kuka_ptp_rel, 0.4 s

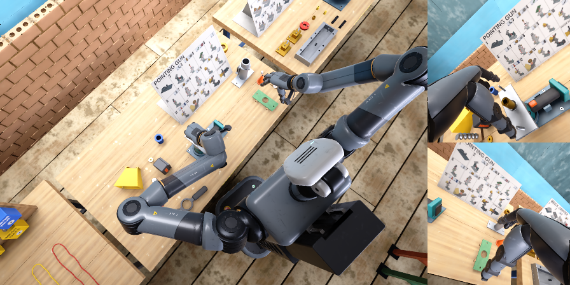R joints 3 147 -45 144 -18 -11 145, 393 -319 257, 0 0 -100, 100 0 0, 96, tips 17 -13 122, 29 106 123, 6 107 125, -18 107 121. L joints 69 60 -90 139 31 -86 110, 457 61 221, 1 -1 -100, -99 -13 0, 71, tips 17 13 122, 29 -105 124, 6 -44 75, -13 -40 66. Torso joints 689. Base. Camera 140 241 1302, 22 -19 -96, -65 -76 0

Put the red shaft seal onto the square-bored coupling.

R: PTP_REL {A1 -0.98, A2 -0.15, A3 1.16, A4 -0.42, A5 0.63, A6 -0.04, A7 -0.08}
L: PTP_REL {A1 -0.02, A2 0.00, A3 0.01, A4 -0.21, A5 0.08, A6 0.16, A7 -0.16}
L: GRIP(70.9)
SET_base({forward -37.9, left -2.7, turn_left 8.54})
